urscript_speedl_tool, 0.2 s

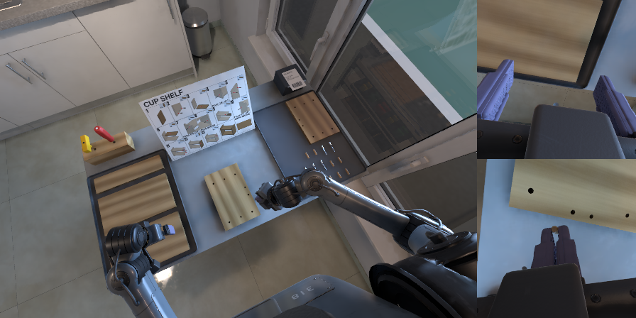R 85 807 117, -31 95 7, -73 -28 62, 6. L -278 750 -22, 0 100 0, 92 0 40, 94. Base. Camera 901, 0 94 33, 100 0 0

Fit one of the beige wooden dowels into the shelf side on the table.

speedl(in_tool([0.133, 0.023, 0.023, 0.09, 0.39, 0.50]), a=5) # right
rq_move(241) # right
speedl(in_tool([0.000, 0.000, 0.000, 0.00, 0.00, 0.00]), a=5) # left
rq_move(0) # left
set_base([0.000, 0.000, 0.00])
